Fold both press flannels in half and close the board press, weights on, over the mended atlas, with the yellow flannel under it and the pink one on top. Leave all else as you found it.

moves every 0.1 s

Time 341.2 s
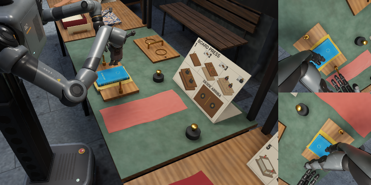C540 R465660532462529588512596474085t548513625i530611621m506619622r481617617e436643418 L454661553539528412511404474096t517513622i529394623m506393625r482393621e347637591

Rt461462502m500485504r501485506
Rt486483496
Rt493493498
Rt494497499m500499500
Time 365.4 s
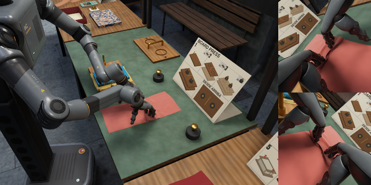C540 R501718457491599491570513571096t517487622i529606623m506605625r482607621e427638387 L488718485487599500401487498096t517513622i529394623m506394624r482393621e417648557

R504502501 L504501502m500501500
R504502502m500505499 L503501502m500499500
R504502502 L503501502
Rm500506499 L503501502m500497500
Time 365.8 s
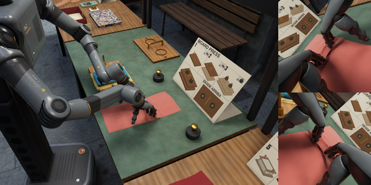C540 R502718457491599491570513571096t517487622i529606623m506605625r482607621e428638388 L489718486487599501401487498096t517513622i529394623m506396624r482393621e417648557

R503501501 L503502501m500496500
R502501501m500506499 L502502501
Lm500495500
Rm500503499 Lm500494500
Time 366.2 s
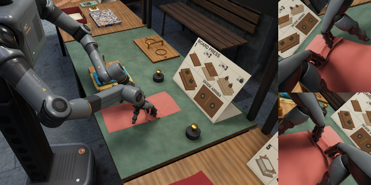C540 R503718458491599491570513570096t517487622i529606623m506609625r482607621e428638389 L490718486487599501401487498096t517513622i529394623m506397625r482393621e418648557

Rm500502499 Lm500493500
hold
Rm500501499 Lm500492499
Rm500500499
Rm500499500
Lm500492498
Rm500498501
Rm500498501
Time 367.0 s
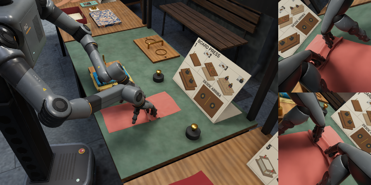C540 R503718458490599491570513570096t517487622i529606623m506609624r482607621e428638389 L490718486487599501401487498096t517513622i529394623m506392624r482393621e418648557

Rm500497501 Lm500494499
hold
Lm500495499
Lm500496499
hold
Rm500498501 L501501500
R501500500 Lm500497500
R502499500t500501501i500499501m500496501r500499500 L502499501t500499501i500501501m500499500r500501500
R502497500 L502497501499501501500m500501501
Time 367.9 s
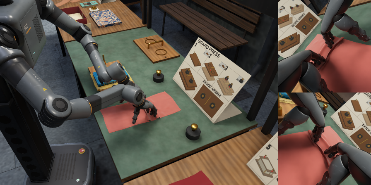C540 R503717458490599491570513571096t517487622i529606623m506606625r482606621e429638389 L490718487487599501401487498096t517513622i529394623m506390624r482393621e418648557

R503496501t500506502i500496502m500495500r500495500 L503497501t500494502i499506502m500507501r500505500
R504497502501501500500t500504501i500495501m500497499r500495500 L504498501499500499500t500496501m500508500
R505499503502500499500t500508501i499491500m500493499r501491500 L506499501500500498500t500492501i499508500m500511500r501509500
R505500503503500498500t500506501i500495500m500496500r500495500 L506500502500500497500t500493501i500502500m500510500r500505500
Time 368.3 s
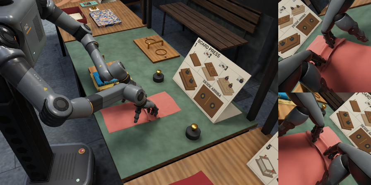C540 R505716459491599492570512570090t517493623i528599625m506600625r483600621e429638390 L492717487488599500401488499091t517507623i528402626m506398624r483399621e418648557

R504501503503500497500t500510500i499493500m500492500r501492500 L506500502500500496500t500490500i500506499m500512500r501508500
R504501502503500497500t500511500m500489500 L505501503500500496500t500489500i499509499m500511500r501510500
R504501502503500497500t500510500i499491500m500488500r501491500 L505501502500500496500t500493501i500503500m500501500r500505500
R504501502503500497500t500511500i499489500m500488500r501488500 L505501502500500496500t499500500i500498500m500501500r500501500
